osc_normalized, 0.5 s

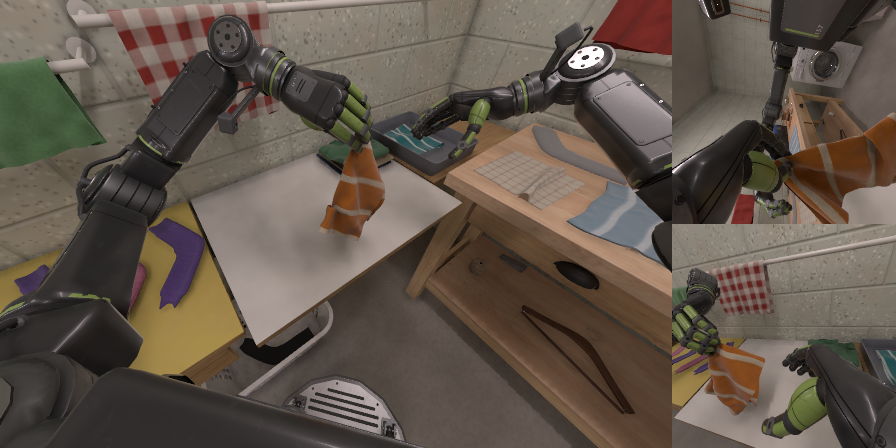R 564 -91 273, -47 54 -70, 70 71 8, 82, tips 15 -1 124, 21 96 125, 4 96 125, -13 96 122, -28 97 106. L 471 61 302, 35 -62 -70, 68 68 -26, 0, tips 17 -44 122, 22 -58 125, 5 -59 124, -13 -54 121, -28 -55 110. Base. Head 12 48. Camera 101 16 502, 65 14 -74, 21 -98 0

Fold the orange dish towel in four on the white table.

[0.063, 0.197, 0.060, 0.055, 0.037, 0.130, -0.66, 0.000, 0.012, -0.005, 0.000, -0.008, 0.000, 0.000, -0.007, 0.000, 0.000, -0.010, 0.000, 0.000, -0.006, -0.002, -0.112, -0.033, 0.027, -0.105, 0.056, -0.040, 1.00, 0.000, 0.000, 0.000, 0.004, 0.009, -0.003, 0.000, 0.000, 0.000, 0.000, 0.000, 0.000, 0.000, 0.000, 0.000, 0.000, 0.000, 0.000, 0.000, 0.000]
